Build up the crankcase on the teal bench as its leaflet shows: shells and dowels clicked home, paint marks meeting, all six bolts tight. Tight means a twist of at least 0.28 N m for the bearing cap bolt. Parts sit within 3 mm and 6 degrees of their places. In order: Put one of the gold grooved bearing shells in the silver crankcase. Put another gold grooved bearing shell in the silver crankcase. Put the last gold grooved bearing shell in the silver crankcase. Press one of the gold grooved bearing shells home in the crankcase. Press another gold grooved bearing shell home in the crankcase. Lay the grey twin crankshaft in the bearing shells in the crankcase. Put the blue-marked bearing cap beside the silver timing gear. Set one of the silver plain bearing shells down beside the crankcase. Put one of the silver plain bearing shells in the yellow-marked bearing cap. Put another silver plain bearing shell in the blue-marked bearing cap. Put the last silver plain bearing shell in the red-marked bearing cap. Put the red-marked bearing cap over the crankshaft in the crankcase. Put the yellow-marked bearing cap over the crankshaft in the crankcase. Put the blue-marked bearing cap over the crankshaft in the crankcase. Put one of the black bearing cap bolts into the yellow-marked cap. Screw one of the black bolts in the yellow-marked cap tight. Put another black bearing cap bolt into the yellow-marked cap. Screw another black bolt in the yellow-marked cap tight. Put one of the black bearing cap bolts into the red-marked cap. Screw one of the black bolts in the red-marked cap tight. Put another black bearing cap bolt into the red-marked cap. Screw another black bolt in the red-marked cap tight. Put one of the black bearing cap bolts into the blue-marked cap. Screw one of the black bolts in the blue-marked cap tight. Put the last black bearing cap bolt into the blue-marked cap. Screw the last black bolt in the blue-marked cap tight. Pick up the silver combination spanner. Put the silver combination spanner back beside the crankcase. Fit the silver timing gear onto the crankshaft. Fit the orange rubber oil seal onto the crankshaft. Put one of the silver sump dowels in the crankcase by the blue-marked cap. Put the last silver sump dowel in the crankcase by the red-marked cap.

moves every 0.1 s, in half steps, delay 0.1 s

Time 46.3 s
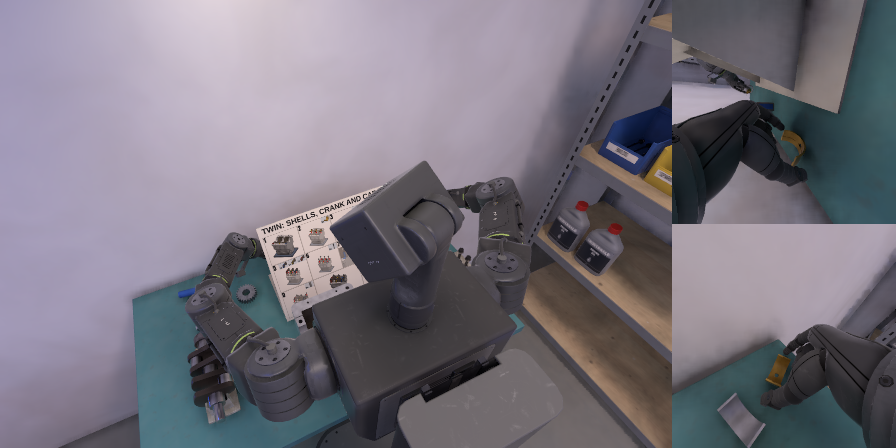C546 R553738497467591527563500578042t513502605i513576606m505537562r492534556l482533550e591656417 L433738447496582557400500494042t513498605i513424605m505464562r492466556l482467550e419675354

hold
L500496496
R498496496
hold
hold
R500498498 L500498496
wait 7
Rt500504500i500496500 Lt500496500i500506500
Rt500510500i500490500 Lt500490500i500511500
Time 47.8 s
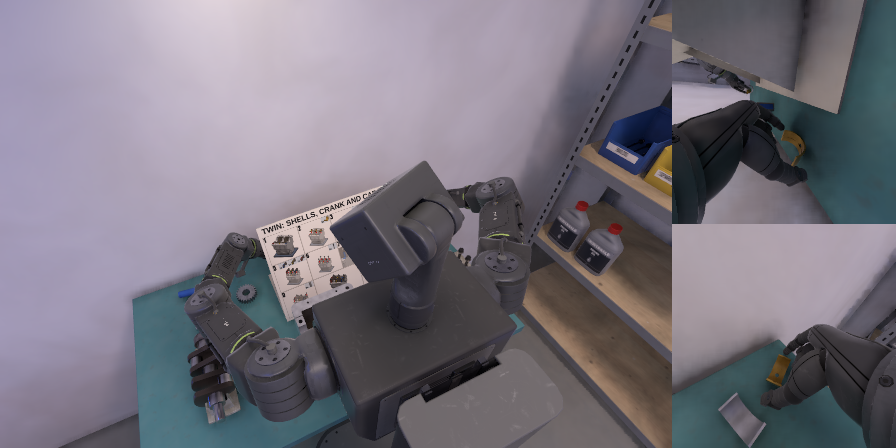C546 R553738497467591527563500578042t513502605i513576606m505537562r492534556l482533550e591656417 L433738446496582557400500494042t513498605i513424605m505464562r492466556l482467550e419675353

Rt500511500i500489500 Lt500489500i500512500
Rt500510500i500491500 Lt500490500i500505500
Rt500502500i500498500 Lt500502500i500502500
Rt500506499i500493499m500500498r500500498l500500498 Lt500499500i500505500m500500499r500500499
Rt501510498i501488498m500500497l501500498 Lt501494499i501510499m500500498r500500497l500500498
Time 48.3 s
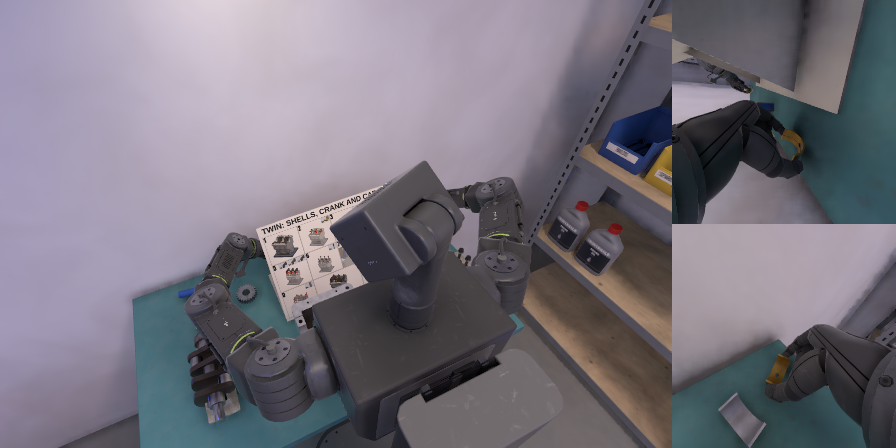C546 R553738497467591527563500578026t513512605i513566606m505537562r492534556l482533550e591656417 L433738446496582557400500494026t513488605i513434605m505464562r492466556l482467550e419675353

Ri501489498r500500497 Lt501488499i501513498m500500497l501500498
Rt500513498i501487498m500500497l501501498 Lm500500497
Rr500500498 Lt500487498i501513497m500500497r500500498l501500498
Rm500500497r500500498l500500498 Lm500500497r500500498
Rr500500498l500500498 Lr500500498l500500498
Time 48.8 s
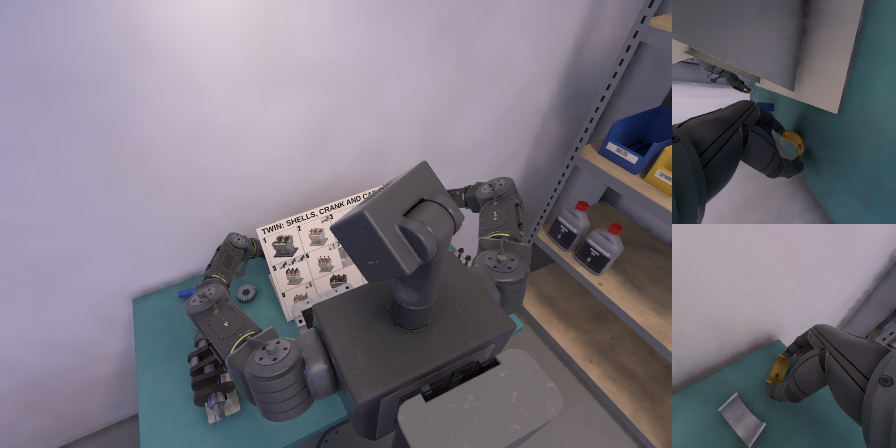C546 R553738497467591527563500578024t512514604i513564605m505537558r492534552l482534547e591656417 L433738446496582557400500494024t513488605i513438605m505464559r492466553l483467548e419675353

Lm500500497r500500498l500500498
Rt502512499m500500498r500500498l500500498
Li501512498m500500498r500500498l500500498
hold
Rt501513498m500501498r500501498l500501499 Lm500499498r500499498l500499499
hold
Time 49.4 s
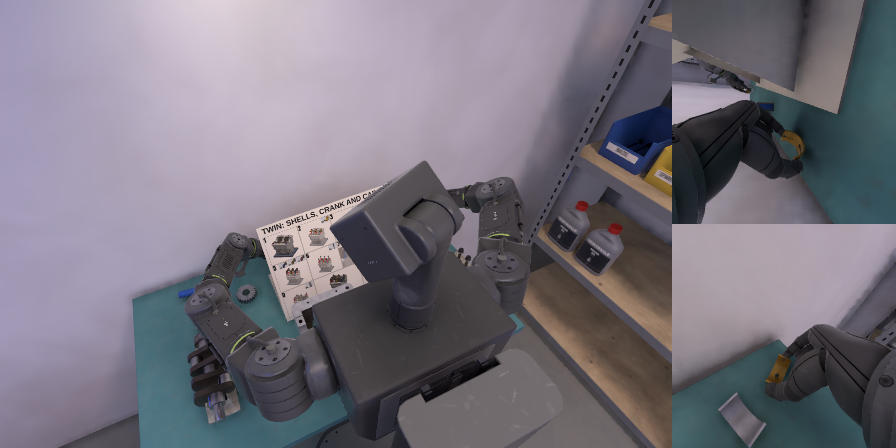C546 R553738497467591527563500578024t513514605i512564605m505537555r492534549l482533544e591656417 L433738446496582557400500494024t513488604i512438605m505463554r492466549l482467544e419675353

hold
R500484496 L500482496500498500500
R500470496 L496464492t501489499i502512498r499499499l500499499
R502450488500496500500t500512498r500501499l500501499e522468497 L479448479t500489499e459470477
R505440476500490500500 L461444461i501511498
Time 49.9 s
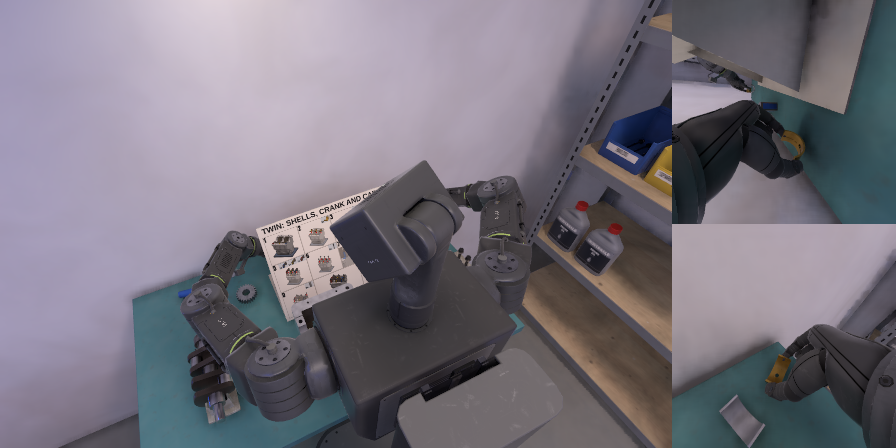C546 R553735497467591527563500578024t513514605i512564605m505538553r492534548l482535543e592655417 L432735446496582557400500493025t513488605i513438605m505463553r492465548l482465543e418674352

R509442458500480498500 L442450446r500499499
R510456440500472498500 L434458436500502498500
R512470430500466500500 L434468428500504500500
R512478426498464500500 L436476424500508500500t501490498i502510498e456484437
R514482426498462502500 L438484418500510500500t501490499
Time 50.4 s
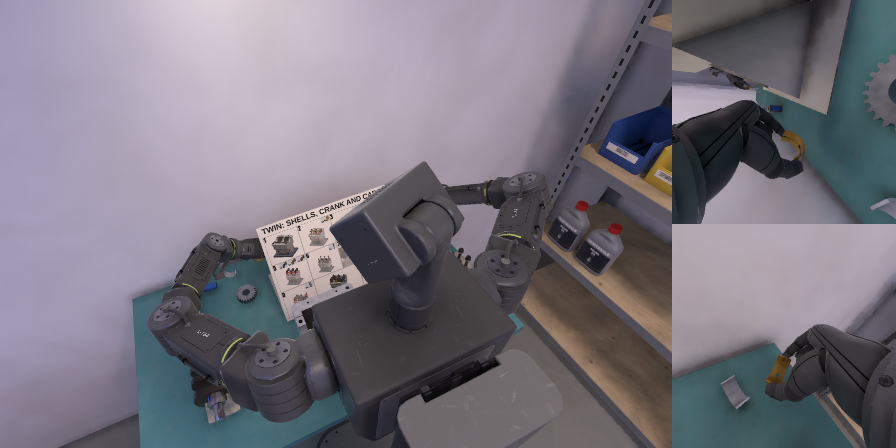C546 R555726487464591521550499587024t513514605i512564605m505538553r492535547l482535542e604648412 L421726435496582557400499494025t512488605i512438605m505463553r492464547l482465543e406668341

R512484424498462502500 L439490416500512498500i501509498
R512484422500462500500 L441494414500512498500t501487499i501511498
R512484422500462500500 L443496412500512500500t501486498
R512486424500462500500 L443496412500512500500i501512498e476486441
R512486426498462502500 L443494414498512500500t501487498
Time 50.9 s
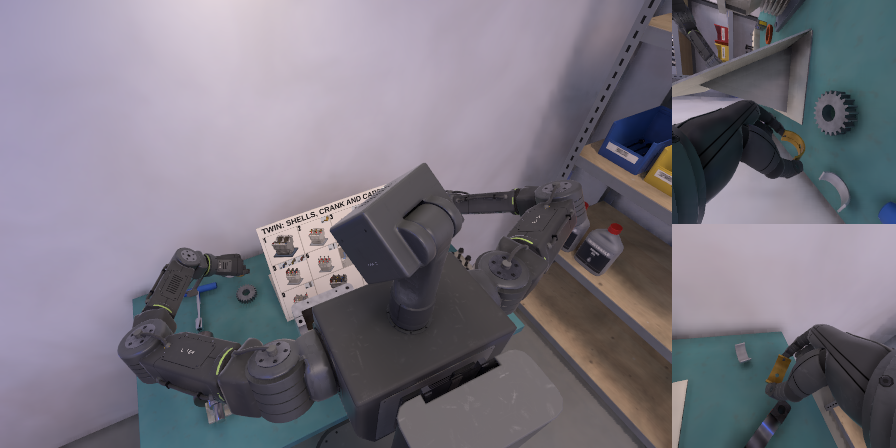C546 R557723472460591511525499597024t513514605i512564605m505538553r492535547l482535542e618646402 L409724417501582558400500502025t513488605i513438605m505463553r492464547l482465543e398666327

R510486432498466502500 L448494422498510500500
R510490440500470502500 L456494431498510500500t500489499i501512498
R507492454500478500500 L466496447t500490499i501511498
R505494466500484500500 L475496461500506500500t500491499i501510498
R503496480500490500500 L485498476t501491499i501509498
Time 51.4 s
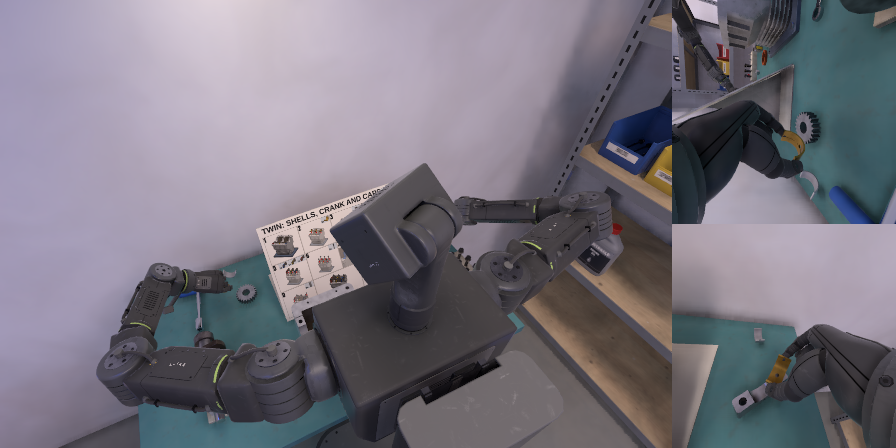C546 R559720459458591502505500600024t513514605i512564605m505538553r492535547l482535542e626646391 L399723403505582557400500509025t512488605i513438605m505463553r492464547l482465543e395663316

Lt501492499r500500501
Rt499511498i502488498r499501500 Lt501491499
Lt500488498i501511498
Lt500487498i501512498
Lr500500499
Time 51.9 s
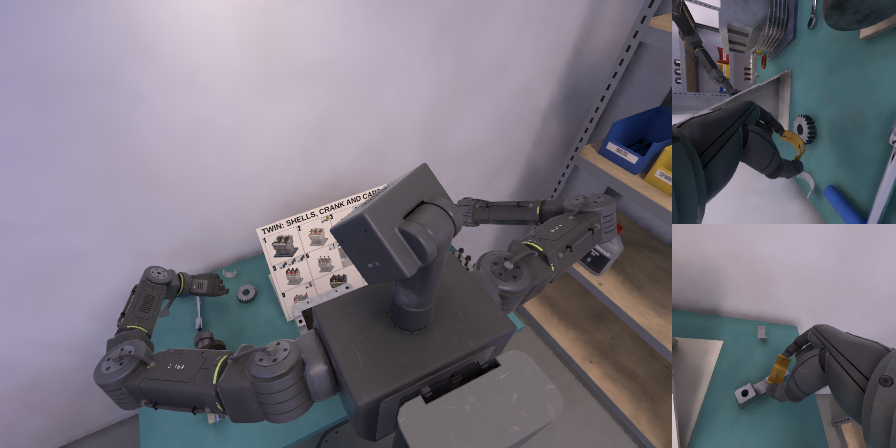C546 R559720457458591501501500600024t511514604i513564605m505538553r491536547l481535542e628646389 L398723401505582557400500510025t513488604i513438605m505463553r492464548l482465543e395663314

Rt502512498
hold
Lt501489499i502511498
Lt500490499
Li501510498
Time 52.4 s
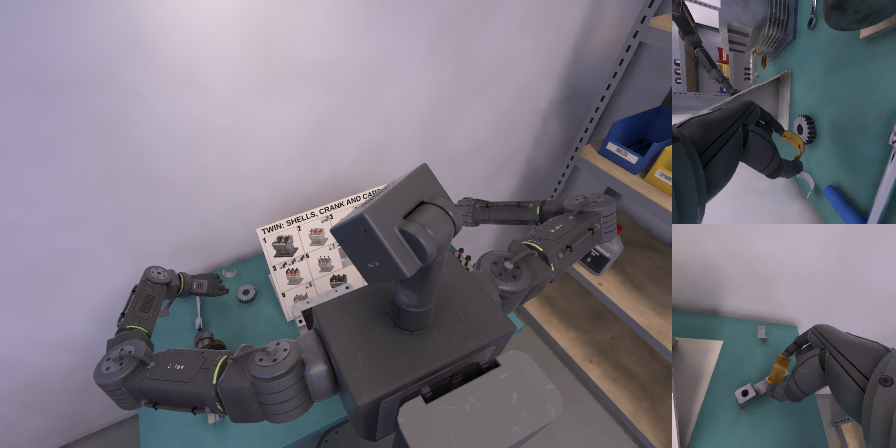C546 R559720457458591501501500600024t512514604i513564605m505538553r491536547l481535542e628646389 L398723401505582557400500510025t513488604i512438605m505463553r492464547l482465543e395663314

hold
Lt501489499i501511498
R502500498
hold
R502498498
R500490498e498492502 L500490500e500490506
R500478498e498480502 L500480500e500478506
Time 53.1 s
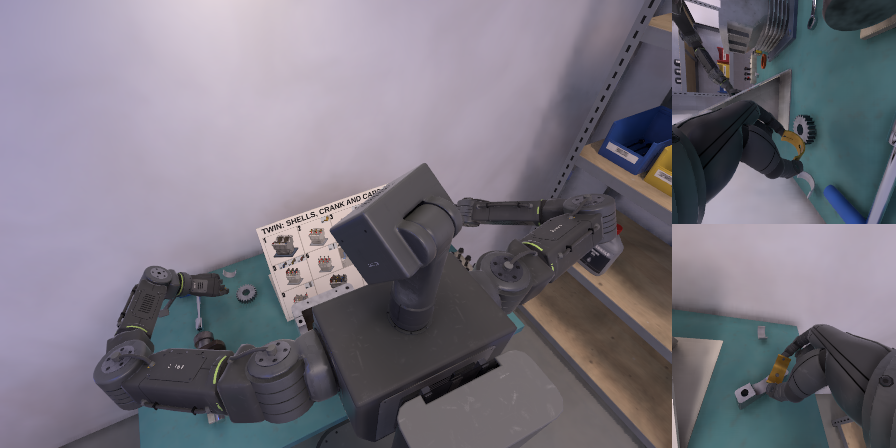C546 R559720457458591501501500600024t512514604i513564605m505538553r491536547l481535542e628646389 L398723401505582557400500510025t513488605i513438605m505463553r492464547l482465543e395663314

R500466498e498468502 L500466498e500466504
R500454498e498458502 L502454498e500458502
R500444498t502512498e500452500 L502442498e500450500
R500436498e502448498 L502436498e500446500
R502436498e502444498 L500436498e500444502
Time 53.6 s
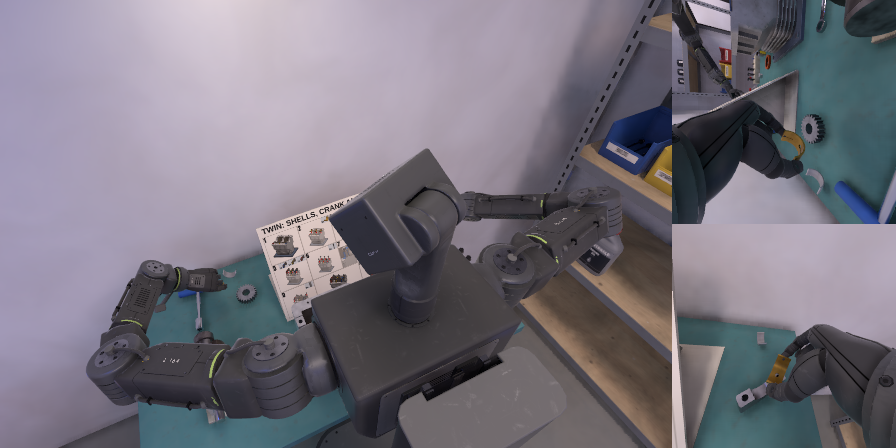C546 R559713457458591501501500600024t512514604i513564605m505538553r491536547l481535542e628640389 L398716401505582557400500510025t513488605i513438605m505463553r492464547l482465543e394656314

R502440498e500442500 L500440498e500444502
R502442498e498444502 L500442498e500446504
R500442500e498446502 L500444498e500446502
R500446498e498448502 L500446498e500448504
R502448498e498448504 L502448498e500450504
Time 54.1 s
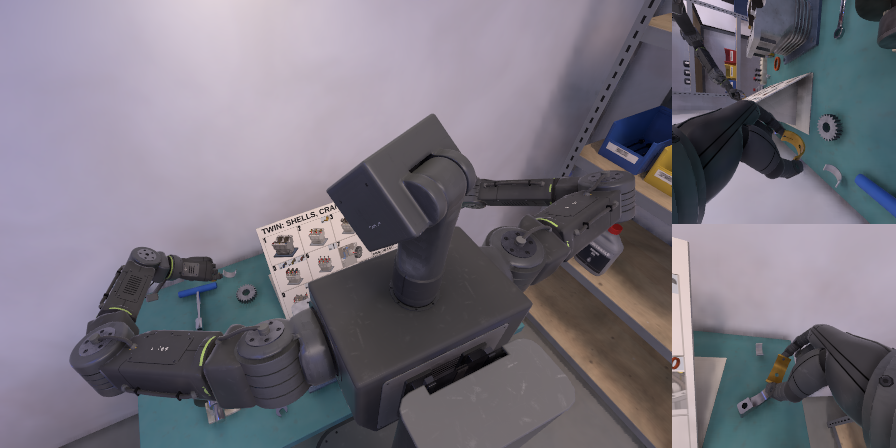C546 R559701457458591501501500600024t513514604i513564605m505538553r491536547l481535542e628628389 L398704401505582557400500510025t513488605i513438605m505463553r492464547l482465543e394644314

R502450498e498450504 L502450498e502452504
R502446498e498446504 L502446498e502448504
R500444498e498444504 L500444498e502444504
R500438498e498440502 L500438498e500440504
R500438498e498440502 L500438498e500442502
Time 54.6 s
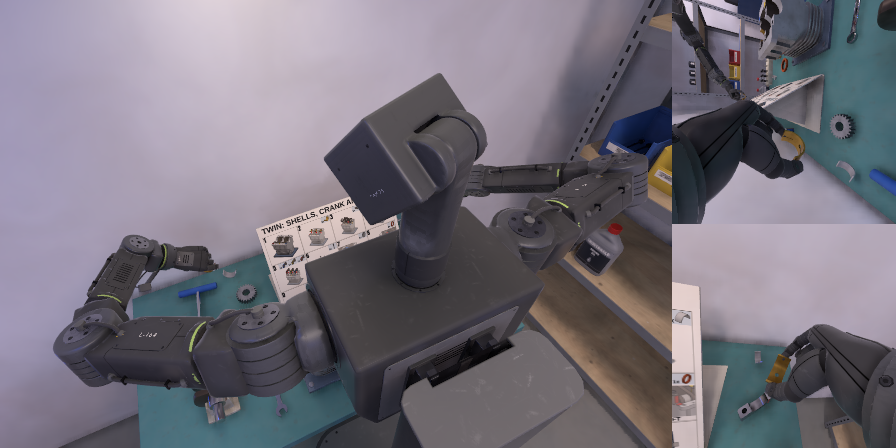C546 R559690457458591501501500600024t513514604i513564605m505538553r491536547l481535542e628617389 L398693401505582557400500510025t513488605i513438605m505463553r492464547l482465543e394633314

R500442498e498444502 L500442498e500446502
R502448498e498448504 L500448498e500450504
R502450498e498452502 L502450498e500452504
R500452498e498452504 L502452498e502452504
R500448498e498448502 L502446498e502448502
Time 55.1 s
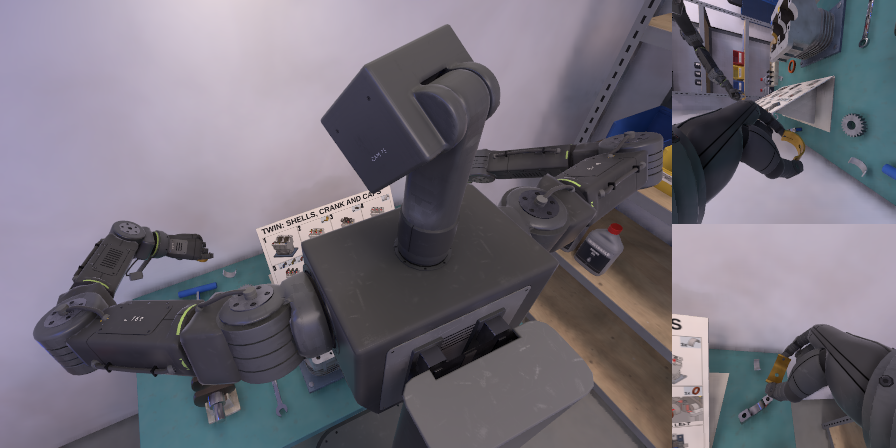C546 R559678457458591501501500600024t513514604i513564605m505538553r491536547l481535542e628606389 L398681401505582557400499510025t513488605i513438605m505463553r492464547l482465543e394622314

R500444498e498444504 L500444496e502446504
R500438498e498440502 L500438498e500442504
R500440498e498442502 L500442498e500444504
R500446498e498446504 L502448498e500448504
R502458498e496450506 L502458498e502454506
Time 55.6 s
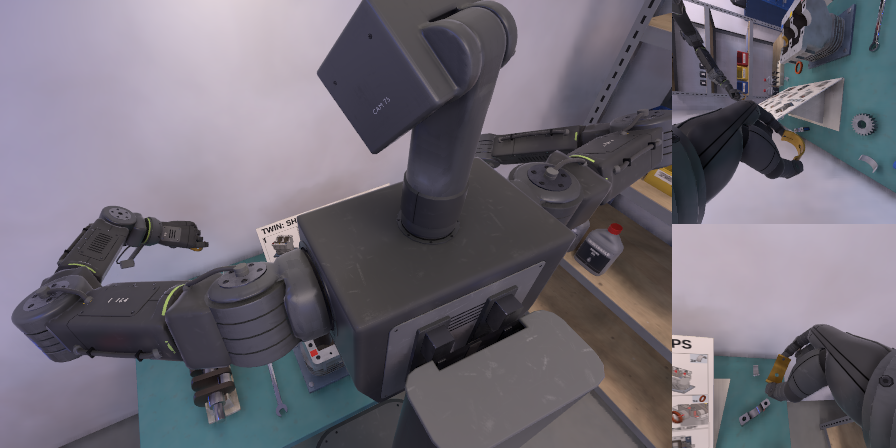C546 R559667457458591501501500600024t513514604i513564605m505538553r491536547l481535542e628594389 L398670401505582557400500510025t513488605i513438605m505463553r492464547l482465543e394610314

R502470498e494460508 L502470498e502466506
hold
hold
hold
hold
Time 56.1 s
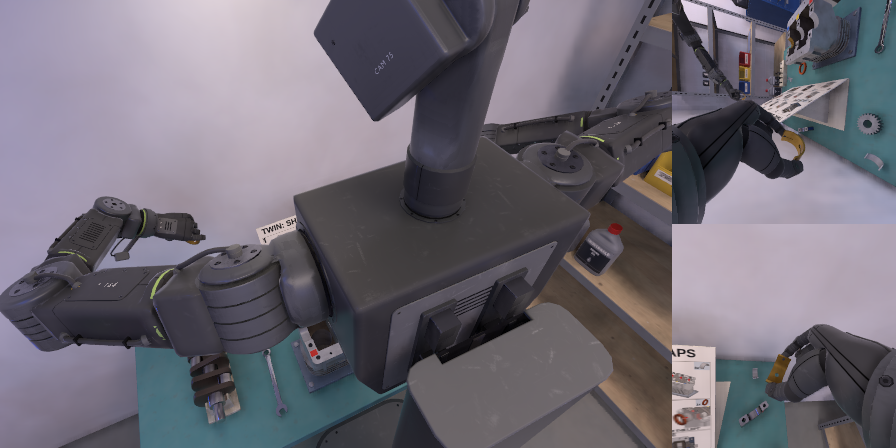C546 R560662457458591501501500600024t513514604i513564605m505538553r491536547l481535542e628587389 L398665401505582557400499510025t513488605i513438605m505463553r492464547l482465543e394604315

L500496496
Rt502512498
hold
hold
hold
R489502482500496500500 L510502490500504500500
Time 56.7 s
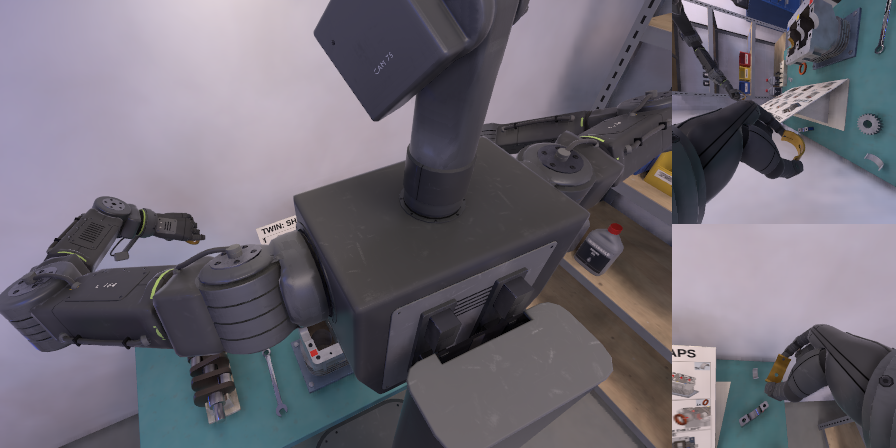C546 R559662457458591501501500600024t514514604i513564605m505538553r491536547l481535542e628587389 L398664401505582557400500510025t513488605i513438605m505463553r492464547l482465543e394604314

R477506463500494500500 L521506481500512500500t501487498i501512497
R460512437500490500500 L535510467500520500500
R448518420500488500500 L547514455500528498500
R437522406498484500500 L552516448500532498500
R433524400498484500500 L556518446500534498500
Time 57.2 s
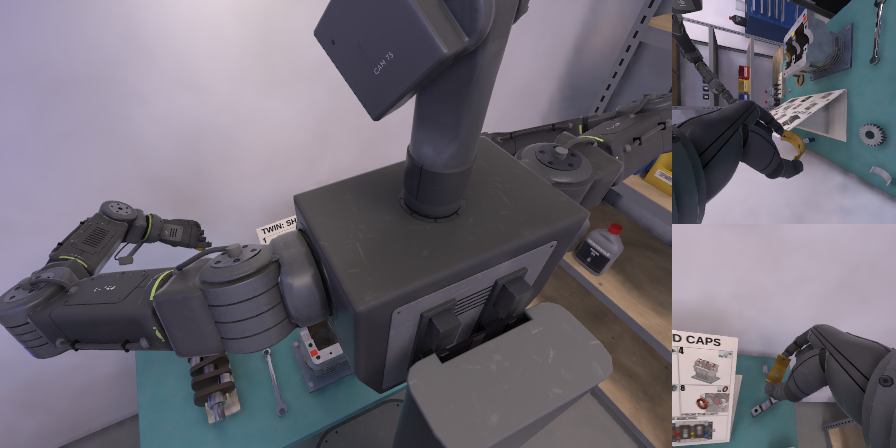C546 R554663449458591499497500600024t514514604i513564605m505538553r491536547l481535542e628588389 L403666397510582556402500519025t513488605i513438605m505463553r492464547l482465543e394604312

R431524398498482502500 L556518448500534500500
R431524400500482502500 L556518448500534500500e500498490
R433524400500482502500 L558518448500536500500
R433526400500484500500 L558518448498536500500
R435526400500484500500 L560518448498536498500
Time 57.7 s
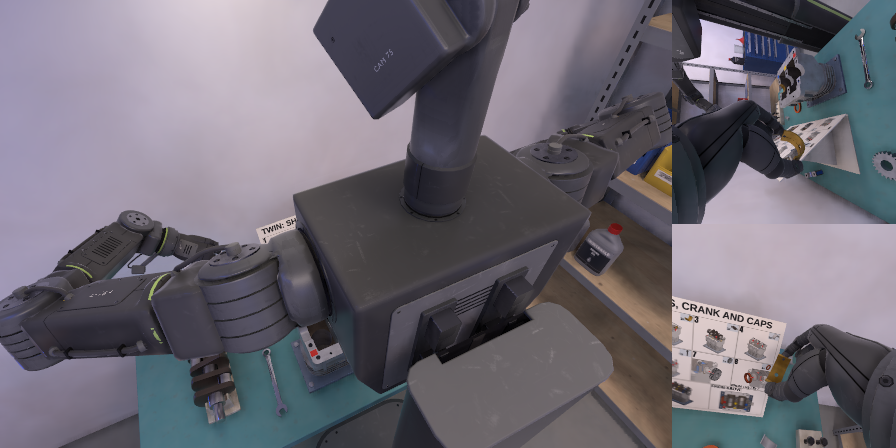C546 R539669427459591493484500599024t514514604i513564605m505538553r491536547l481535542e625591393 L416670386525582552410499544025t513488605i513438605m505463553r492464547l482465543e394604308

R435526400498484502500 L560518448500534498500
R435524402498484502500 L558520448500534498500
R435524400498482502500e439546546 L558520448500534500500
R433524400500482500500 L560520448500534500500
R433524400500482500500t500512498i501487497 L564522448500534500500e502506504
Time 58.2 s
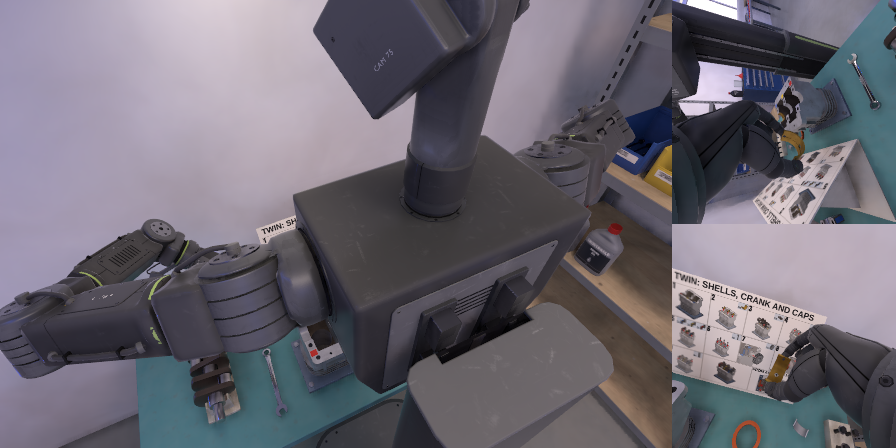C546 R525675407460591488472500596024t514514604i513564605m505538553r491536547l481535542e616598402 L429675375537582544424500565025t513488605i513438605m505463553r492464547l482465543e394606307

R431524402500484500500 L568522448500532498500
R433526402498484500500 L571524450500530498500
R431526404498486502500 L573528454498528498500
R431526406500488502500e414590503 L575530460498524500500
R427528408500490502500 L577530462500522500500
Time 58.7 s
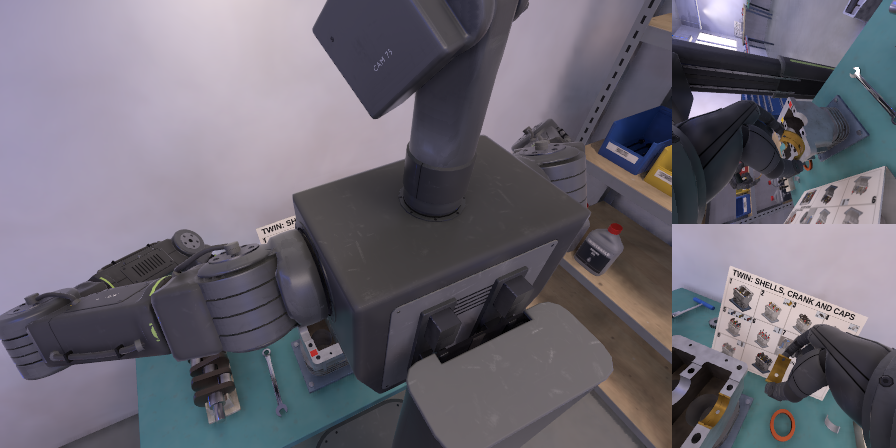C546 R511680387461591483462500592024t514514604i513563605m505538553r491536547l481535542e599612409 L443680365546582534440500580025t513488605i513438605m505463553r492464547l482465543e395608307

R423528412e413602473 L579530464500520500500
R417530414e417606454 L579530464500520500500
R418530418e430610432 L579530464500520500500
R424528426e444602422 L571528466500518500500
R436524436500500500500e460586419 L561524470500516500500
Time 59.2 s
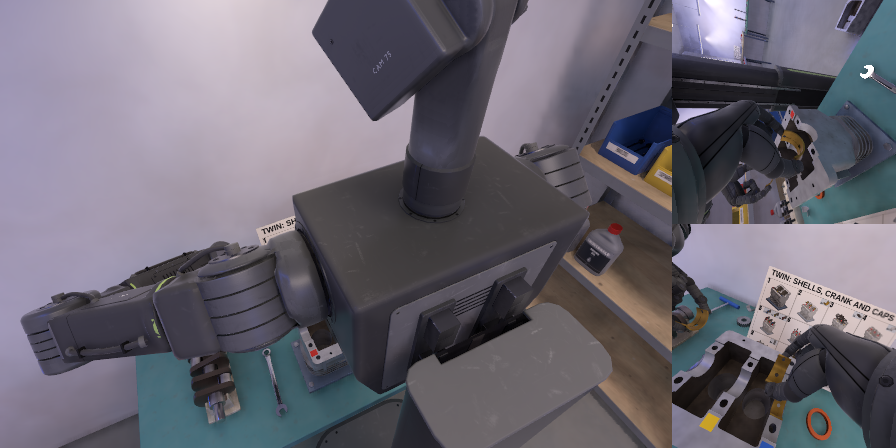C546 R494687369462591482458500591024t514514604i513563605m505538553r491536547l481535542e581633403 L459687357551582527452500588025t513488605i513438605m505463553r492464547l482465543e397614310

R451518451e470564431 L547518477500512500500
R465514465 L536514483500508500500
R481508481 L522508489
R492504490
Rt499512498i501488498
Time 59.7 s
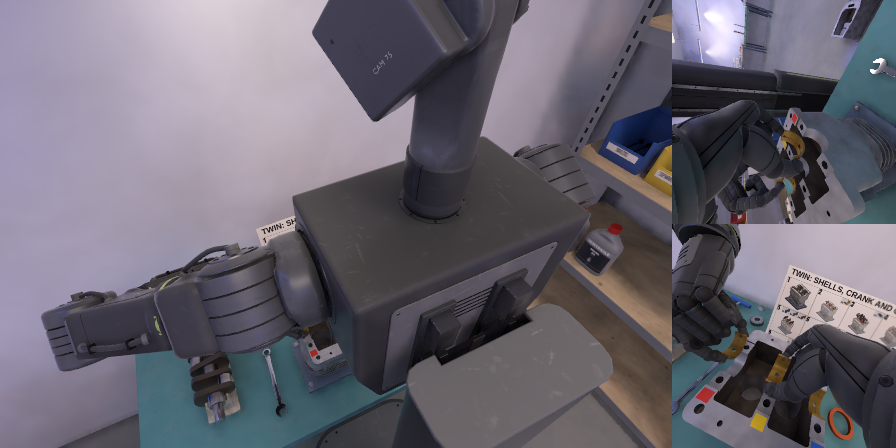C546 R485690360462591482458501591024t514514604i513563605m505538553r491536547l481535542e574646390 L467690353552582524459500591025t513488605i513438605m505463553r492464547l482465543e400618313

R502500498
hold
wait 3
R504500500
hold
hold
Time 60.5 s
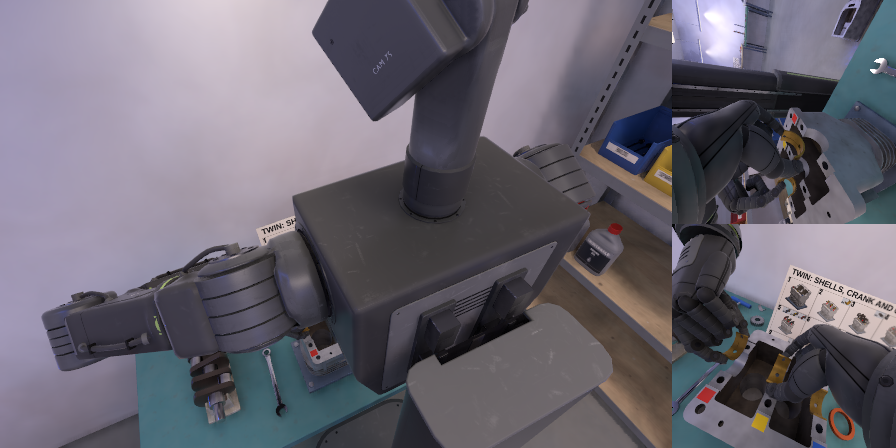C546 R485691360462591482458500591024t512514604i513563605m505538553r491536547l481535542e574647390 L467691353552582524458500591025t513488605i513438605m505463553r492464547l482465543e400618313

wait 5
Lt500487498
Rt502512498
R502502500e508504490 L504502498
R504508500 L504506498
R504514502e515510480 L504514498500498500500
R506520502500502500500 L504518498
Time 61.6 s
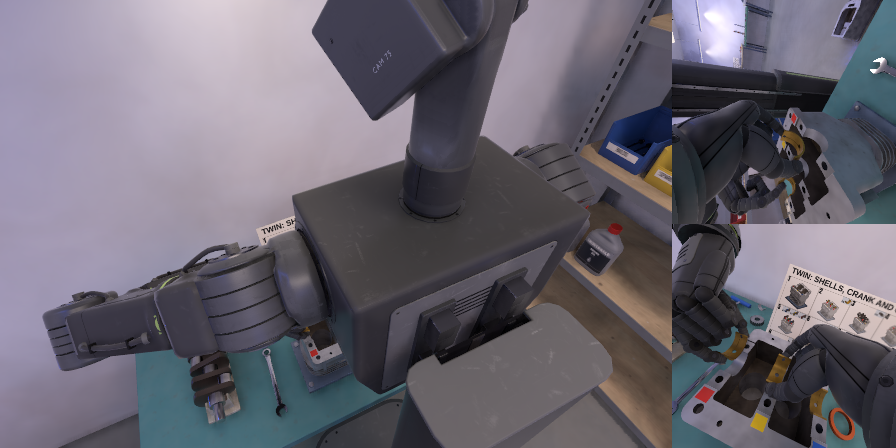C546 R485691361462591482458500591024t513514604i513563605m505538553r491536547l481535542e575647389 L467691353552582524458500591025t512488605i513438605m505463553r492464547l482465543e400618313

R504522504e517512477 L504522496500498500500
R504522502 L504522496500498500500
R504522500e513510478 L504520498
R502520500 L502518500
R502516498e509508482 L502514500
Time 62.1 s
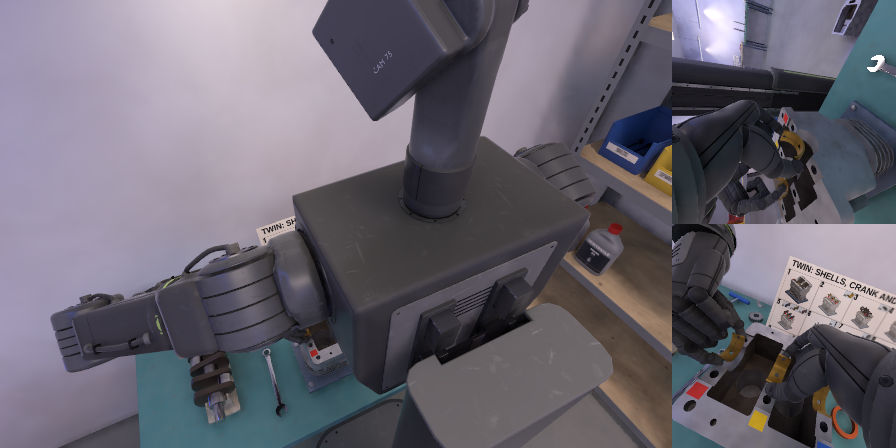C546 R485695361462591482459501591024t513514604i513563605m505538553r491536547l481535542e578649385 L468695353552582524457501590025t512488605i513438605m505463553r492464547l482465543e401620314

R502510500 L502510498
hold
L502502498
hold
R502500498
hold
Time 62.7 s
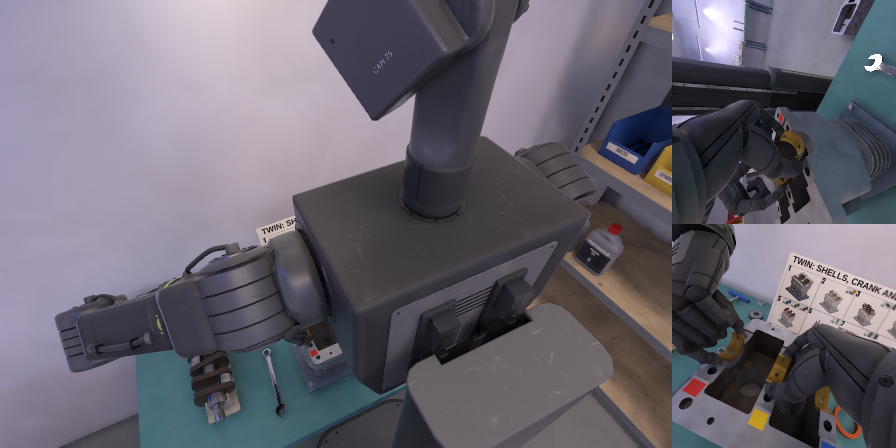C546 R486698361462591482459500591024t513514604i513563605m505538553r491536547l481535542e579650382 L468698353552582524457501590025t512488605i513438605m505463553r492464547l482465543e402621314

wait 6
Rt500507499i501493499 Lt500492499i501508499
Rt500501500i500499500 Lt500499500i500501500
Rt500499500i500501500 Lt500501500i500499500
Rt500499500i500502500 Lt500501500i500499500
Rt500499500i500502500 Lt500502500i500498500
Rt500498500i500503500 Lt500502500i500498500
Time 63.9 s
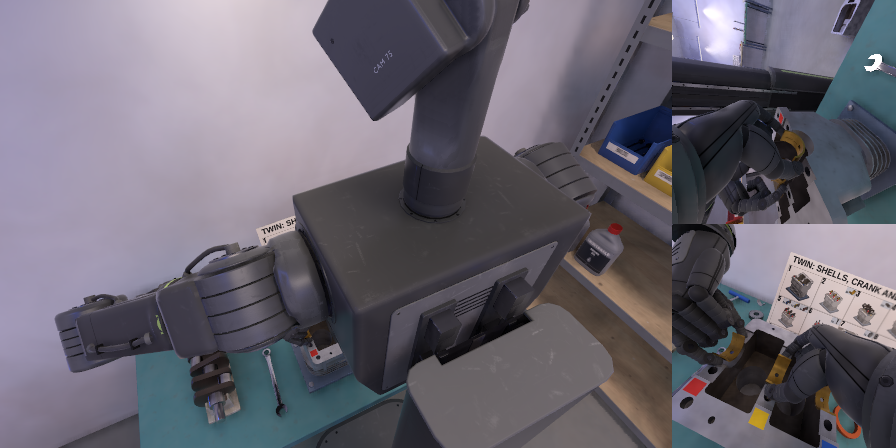C546 R486698361462591482459500591027t513512604i513565605m505538553r491536547l481535542e579650382 L468698353552582524457501590028t512490605i512436605m505463553r492464547l482465543e402621314

Rt500497500i500504500 Lt500503500i500497500
hold
Lt501500500i500497500m500501504r500501504l500501503
Rm500499503r500500501l500499501 Lt500499500m500501506r500501503
Rm500499506r500498505l501498504 Li500498500m500501507r500502506l500502505
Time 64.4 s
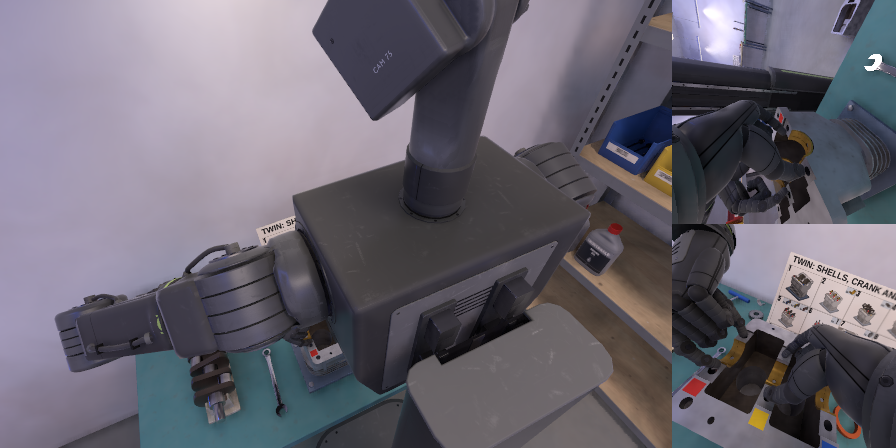C546 R486698361462591482459500591032t513509604i513569605m505538553r491536547l481535542e579650382 L468698353552582524457501590032t513492605i512432605m505463555r492465549l482466544e402621314

Rm500499506r500499504l500499503 Lt500499500m500500505r500500503l500501502
Rt500501500m500500505r501498504l501499505 Lt500499500m500500504r500500503l500500501
Rm500500504r501498503 Lr500500502l500500501
Rr500499503 Lr500501503l501500503
Rl500500501
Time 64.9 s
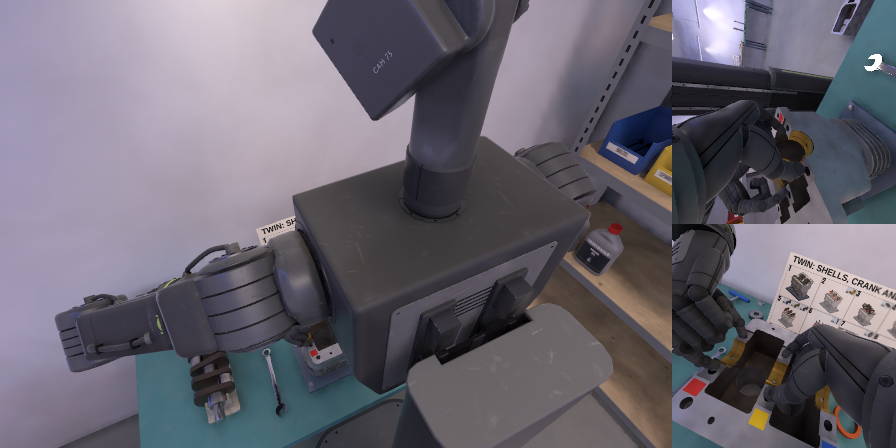C546 R486698361462591482459500591031t513509604i513569605m505537561r492533553l482533548e579650382 L468698353552582524457501590031t513491605i512431605m505464562r492466554l482467547e402621314

Rl500500501
Rr500500501
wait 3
R502492498 L502496498
R502486498e506504492 L502494498
R502486500
hold
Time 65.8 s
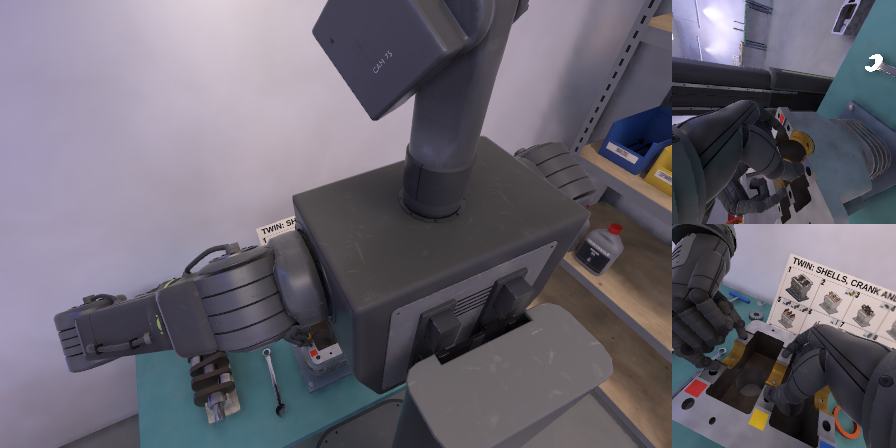C546 R485697361462591482459500591030t513510604i513569605m505537562r492533555l482533549e579650382 L468697353552582524457501590031t513491605i512431605m505464562r492466556l482467550e401621314

hold
L502498500
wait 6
Rt499505500i499495500 Lt500495500i500505500
hold
Rt500505500i500495500 Lt500495500i500505500
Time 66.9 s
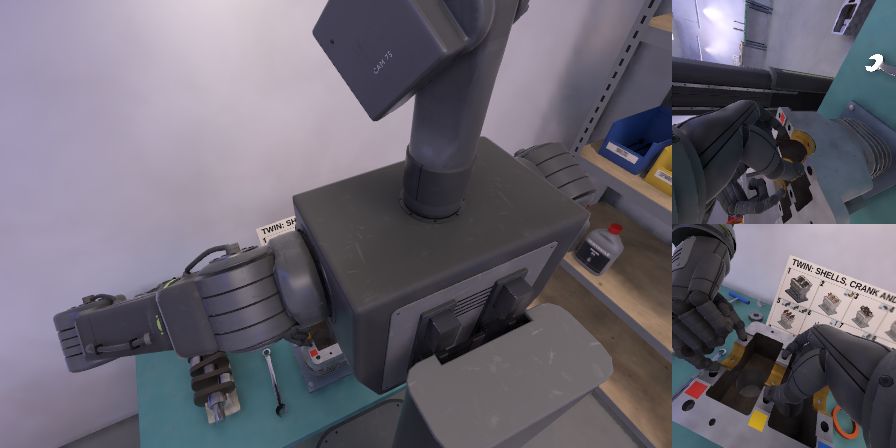C546 R486696361462591482459501591029t513511604i513568605m505537562r492533555l482533549e580651381 L468697353552582524457501590029t513490605i512432605m505464562r492466556l482467550e401621314

Rt500504500i500495500 Lt500496500i500505500
Rt500504500 Lt500496500i500505500
Rt500502500i500497500r500501500 Lt500496500i500505500
Rt501507499i501493499m500500498r500501499l500500499 Lt500496500i500505500
Rt500501500i500499500m500500501r500500501l500500501 Lt500495500i500505500
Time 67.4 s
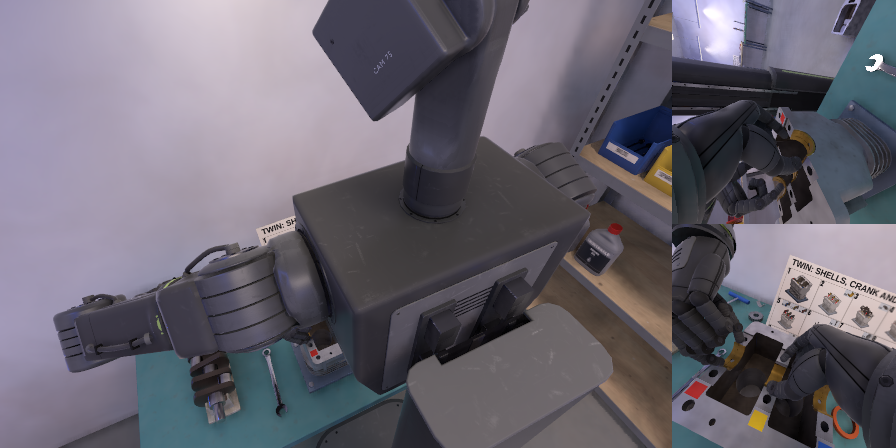C546 R486696361462591482459500591019t513517604i513561605m505537562r492533555l482533549e580651381 L468697353552582524457501590018t513483605i513440605m505464562r492466556l482467550e401621314

Rt500505499i500495499m500500499r500500499l500499500 Lt500495500i500505500
Rt499498500i499502500m500500501r500500501l500500501 Lt500495500i500505500
Lt500495500i501505500
Rt500497501i500503501 Lt500495500i501505500
Lt500495500i501505500
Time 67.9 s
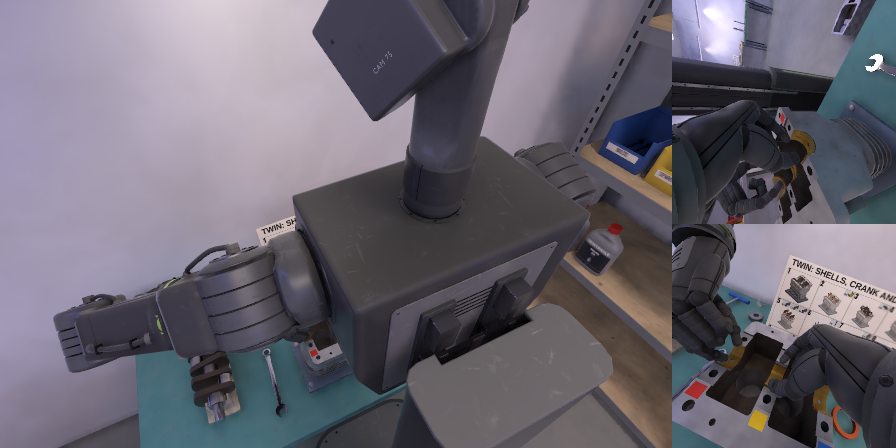C546 R486696361462591482459500591015t512520604i513559605m505536562r492534555l482533550e580651381 L468697353552582524457501590008t513476605i513447605m505464562r492466556l482467550e401621314

Lt500495500i500505500
Lt500495500i500505500
Lt499495500i500505500
Lt500495500i501505500
Lt500494499
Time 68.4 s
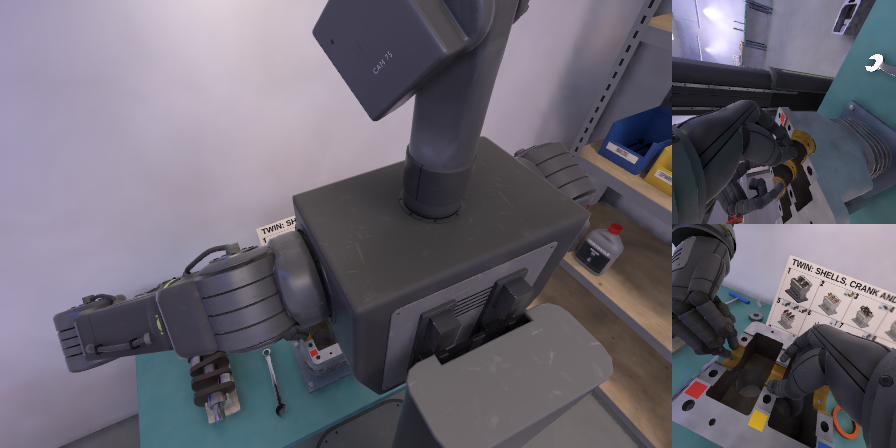C546 R486696361462591482459500591018t513518605i513561606m505536562r492534555l482533550e580651381 L468697353552582524457501590000t513469605i514454606m505464562r492466556l482467550e401621314

Li501506498r500500499
Lt501492497i501509497m500500498r500500497l500500498
Lm500500497
Lt501492497r500500497l500500498
Lm500500497r500500498l500500498
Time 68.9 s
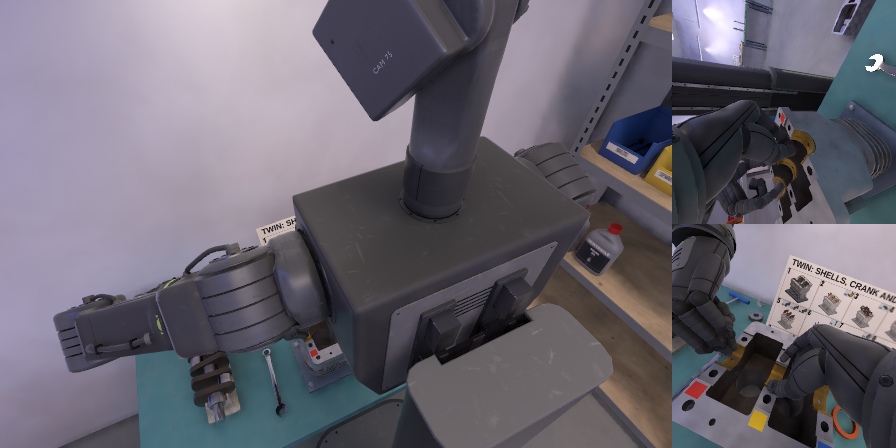C546 R486696361462591482459500591018t513518605i513561606m505536562r492534555l482533550e580651381 L468697353552582524457501590000t513466605i514458605m505464560r492466553l482467548e401621314

Lm500500497r500500498l500500498
R502500498 L504500498r500500498l500500498
L504504498m500500497r500500498l500500498
R502502498 L504506498r500499498l500499498
R502502498 L502510498m500499498
R502504498 L504510500
R502504500 L504510500r500499499
